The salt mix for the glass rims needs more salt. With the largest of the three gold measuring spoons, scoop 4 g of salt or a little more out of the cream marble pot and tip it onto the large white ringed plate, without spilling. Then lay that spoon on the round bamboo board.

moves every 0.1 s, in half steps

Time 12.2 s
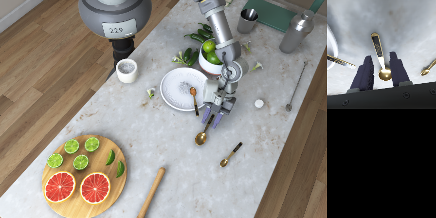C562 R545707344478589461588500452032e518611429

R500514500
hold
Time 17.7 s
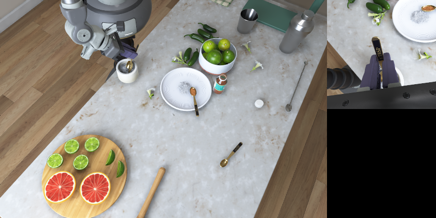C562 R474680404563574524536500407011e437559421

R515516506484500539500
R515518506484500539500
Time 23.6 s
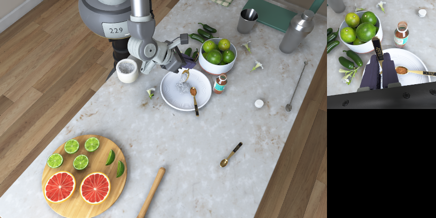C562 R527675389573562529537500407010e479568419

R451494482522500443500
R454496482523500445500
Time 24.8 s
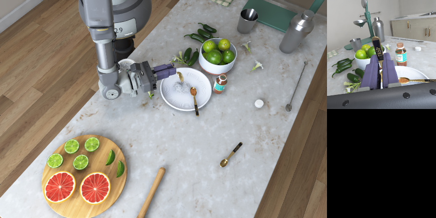C562 R512674383593500536536500407010e457597397

hold
hold
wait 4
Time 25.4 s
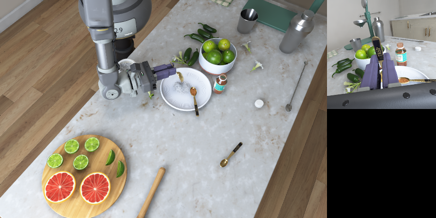C562 R512674383593500536536500407010e457597397

hold
hold
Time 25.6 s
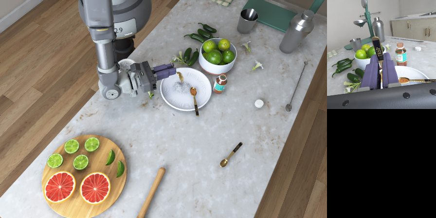C562 R512674383593500536536500407010e457597397

R510488503494498512500
R520476503488496527500
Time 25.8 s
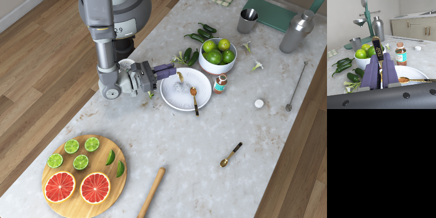C562 R512674383593503537537500407010e458597398

R532464506479492546500
R536458508475490559500
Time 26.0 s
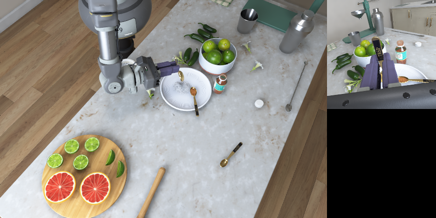C562 R515671384591517538539500408010e461589401

R533458500469486566500
R520460490463482568500
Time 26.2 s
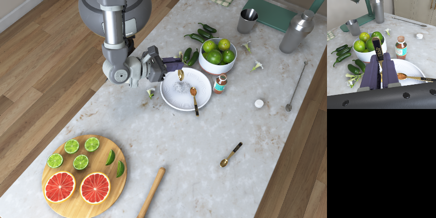C562 R518668384584537539542500409010e467579407

R501468472461476567500
R481474454458472564500
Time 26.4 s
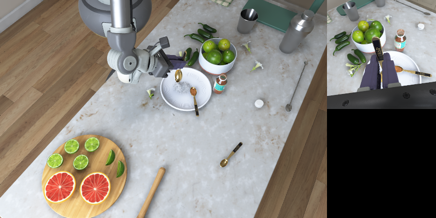C562 R518665382573556539549498413010e472571414

R463484440457468562500
R448490431456466561500e552484539
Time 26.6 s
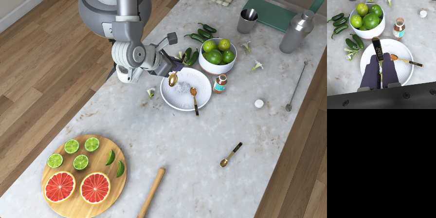C562 R515664377558572538557497418010e475567419

R436500428457466560500
R429508426456466558500
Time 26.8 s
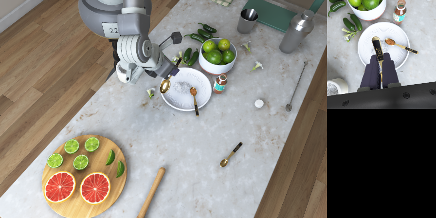C562 R509664371542585533565498424010e479567421

R419520423454468552500
R410530417453468548500
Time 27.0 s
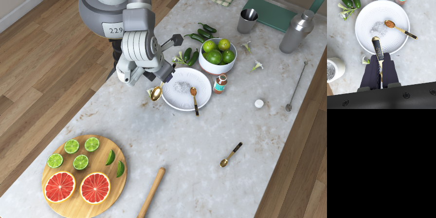C562 R503665365526593525572499430010e483567423

R401542415451470542500
R395550411450470537500
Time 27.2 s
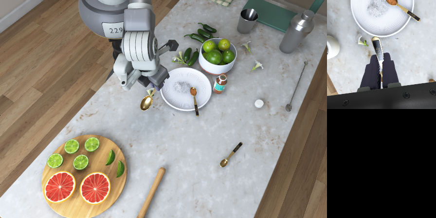C562 R495669358514598514577498437010e484568423

R390556407449472536500
R385560404448472534500
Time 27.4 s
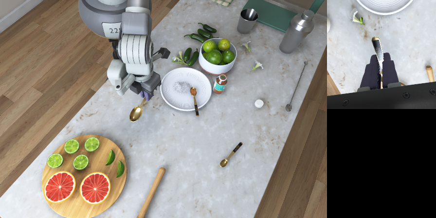C562 R487673351504600501582497443010e485569422

R383564401448472534500
R380566397450472533500
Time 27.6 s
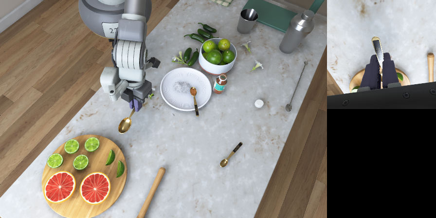C562 R478678342495599487587498450010e485571420

R383566398453474531500
R389566403458476527500
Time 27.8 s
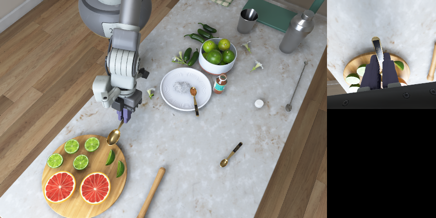C562 R468683334489596474590499457010e484575417

R405570417464480522500
R421574432472486516500
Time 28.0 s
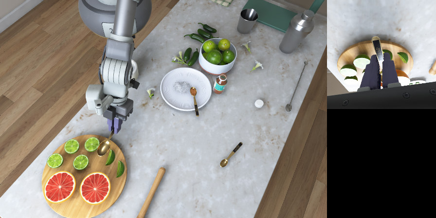C562 R461688327485592464593501462010e482579413

R443574451481490512500
R462572466488494507500
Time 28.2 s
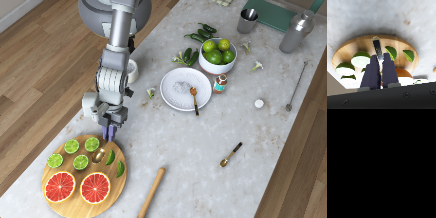C562 R456694323483590459593502464010e480584409

R477566482
R490556493
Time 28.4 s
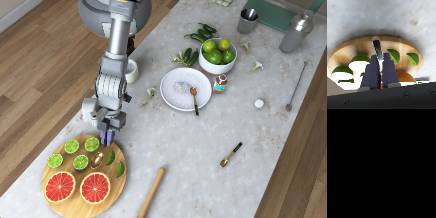C562 R455699321482589457594502465010e479588407

R494544499
R498530501
